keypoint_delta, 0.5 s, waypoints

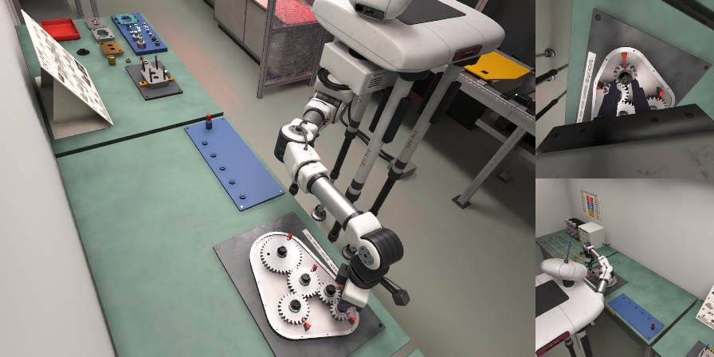R 280 746 343, 0 100 0, -40 0 -92, 24. Base. Camera 832, 9 72 69, 99 -13 0

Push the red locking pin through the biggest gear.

R407495658473500506526500500 B500500500
